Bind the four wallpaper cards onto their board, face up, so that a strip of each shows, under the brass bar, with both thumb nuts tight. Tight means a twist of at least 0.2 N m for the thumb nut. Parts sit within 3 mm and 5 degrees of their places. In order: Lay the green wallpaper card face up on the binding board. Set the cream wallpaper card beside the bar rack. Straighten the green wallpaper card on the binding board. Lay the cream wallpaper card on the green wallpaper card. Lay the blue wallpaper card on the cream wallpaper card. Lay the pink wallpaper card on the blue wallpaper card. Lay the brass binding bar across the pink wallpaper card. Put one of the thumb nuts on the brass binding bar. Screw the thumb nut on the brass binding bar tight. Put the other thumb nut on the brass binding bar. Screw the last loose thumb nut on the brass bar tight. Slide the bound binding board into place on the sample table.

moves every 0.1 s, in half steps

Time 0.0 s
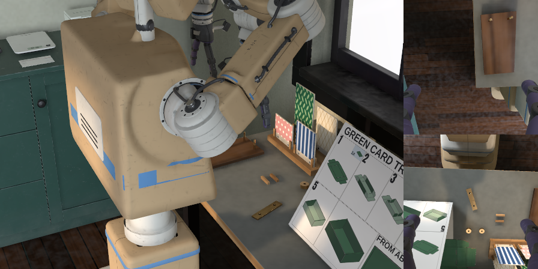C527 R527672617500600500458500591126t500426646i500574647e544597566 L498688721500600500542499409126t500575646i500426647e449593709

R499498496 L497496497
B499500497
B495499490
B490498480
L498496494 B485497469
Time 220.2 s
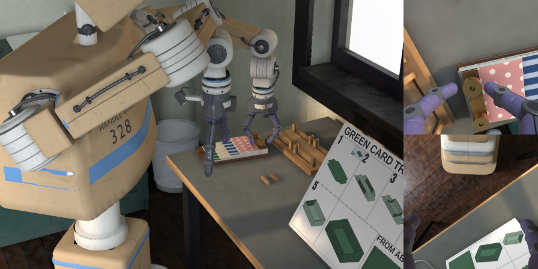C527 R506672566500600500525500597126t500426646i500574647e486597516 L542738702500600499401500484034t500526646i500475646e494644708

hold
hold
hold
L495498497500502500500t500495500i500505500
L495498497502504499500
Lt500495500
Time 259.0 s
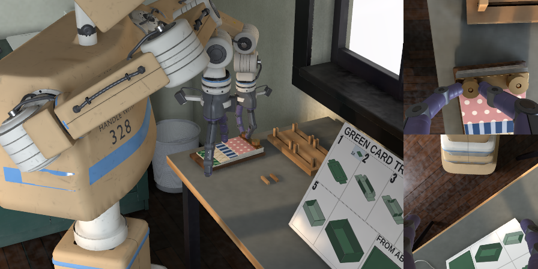C527 R506672566500600500525500597126t500426646i500574647e486597516 L529738715501600500544499410017t500517646i500484646e485637713

L497498500500510500500
L497498500500514500500
L496498501500514500500
hold
hold
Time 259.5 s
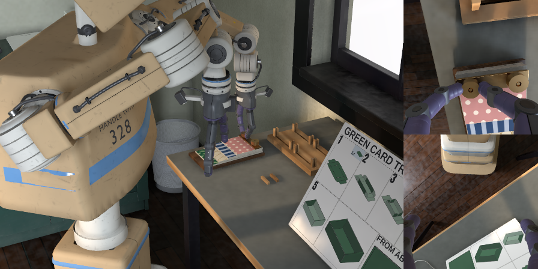C527 R506672566500600500525500597126t500426646i500574647e486597516 L529738715500600499536499407017t500517646i500484646e485637713

hold
L496500498502504499500
L497500497502506499500
L499500498500510500500
L499500498500516500500
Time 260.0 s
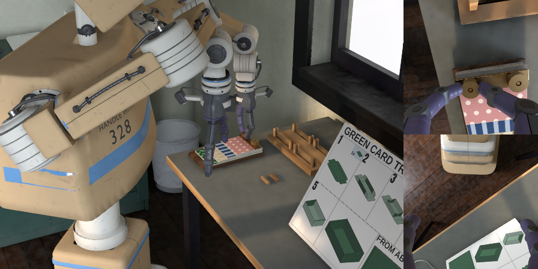C527 R506672566500600500525500597126t500426646i500574647e486597516 L529739715501600500534500406017t500517646i500483646e485637713

L497500500500520500500
L497500500500522500500
L497500500500516500500
hold
hold
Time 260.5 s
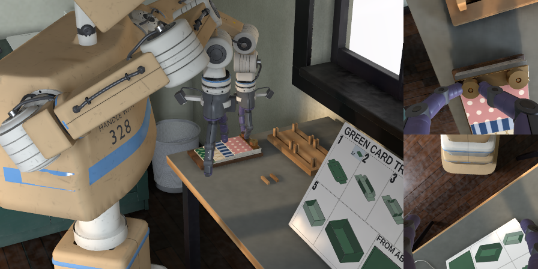C527 R506672566500600500525500597126t500426646i500574647e486597516 L529739715501600500521499402017t500517646i500484646e485637713

hold
L499500498t500480491i500529486
Lt500493498i500511497
Lt500501500i500499500
Lt500508501i500492501
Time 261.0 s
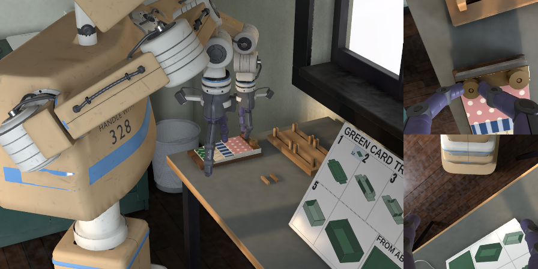C527 R506672566500600500525500597126t500426646i500574647e486597516 L529739716500600500521499402014t500516645i500486646e485637713

Lt500514501i500485501
Lt500510500i500490500
Lt500507500i500492500
Li500497500
hold
L499496498t500500501
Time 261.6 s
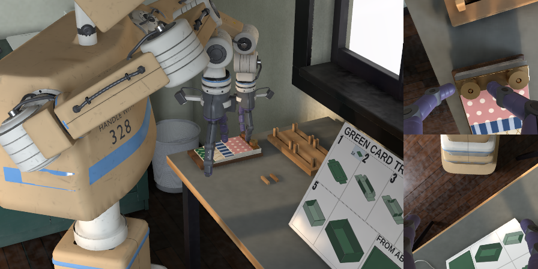C527 R506672566500600500525500597126t500426646i500574647e486597516 L530739715501600499520499402041t500529646i500472646e485637713

L496492498
L496488498
L499480498
L499472498
L499462498
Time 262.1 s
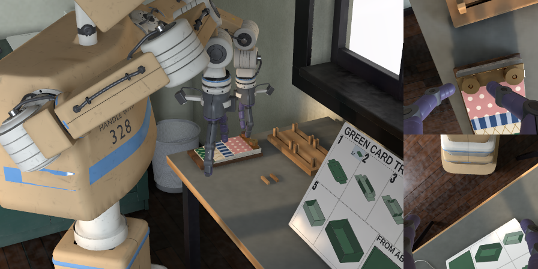C527 R506672566500600500525500597126t500426646i500574647e486597516 L529735716501600500520500402040t500528646i500472646e484636713

L499442498
L499422498
L497404497
L496398495
Re501500504 L495418497e496478501
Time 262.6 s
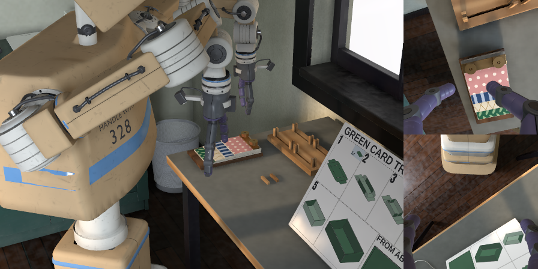C527 R506672566500600500525500597126t500426646i500574647e486597516 L530714715502600500520499402040t500528646i500472646e479631715

L496446498e503476497
Re501498507 L496464498e507474496
L497466497e505474496
L496474495e505482496
hold
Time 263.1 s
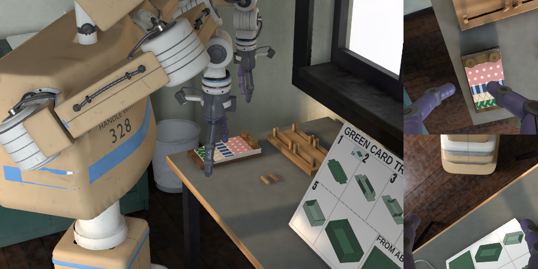C527 R506672566500600500525500597126t500426646i500574647e486596516 L529706715501600500520500402040t500528646i500472646e479624715

hold
hold
hold
hold
hold
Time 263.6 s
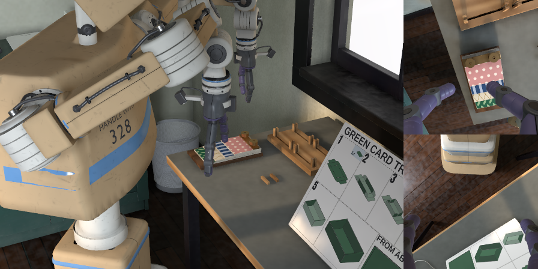C527 R506672566500600500525500597126t500426646i500574647e486597516 L530706715501600500520499402040t500528646i500472646e479624715

hold
hold
hold
hold
hold
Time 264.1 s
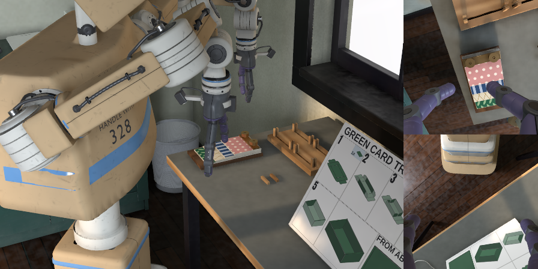C527 R506672566500600500525500597126t500426646i500574647e486597516 L530706715501600500520499402040t500528646i500472646e479624715

done
